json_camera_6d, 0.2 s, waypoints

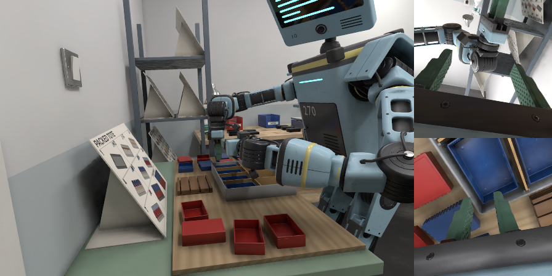R 53 82 1068, 5 99 16, -13 17 -98, 30. L 102 11 846, -13 -15 98, -99 7 -12, 82. Base. Camera 344, -5 -99 -16
{"right": {"position": [0.053, 0.082, 1.068], "rotation": [0.990, -0.024, -0.139, -0.133, 0.166, -0.977], "gripper": 0.030}, "left": {"position": [0.102, 0.011, 0.846], "rotation": [0.050, 0.985, 0.162, -0.990, 0.071, -0.122], "gripper": 0.082}, "base": [0.000, 0.000, 0.000]}

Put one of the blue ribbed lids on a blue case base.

{"right": {"position": [0.021, 0.084, 1.084], "rotation": [0.917, 0.019, -0.398, -0.396, 0.168, -0.903], "gripper": 0.035}, "left": {"position": [0.102, 0.011, 0.846], "rotation": [0.049, 0.987, 0.155, -0.990, 0.069, -0.126], "gripper": 0.082}, "base": [0.000, 0.000, 0.000]}
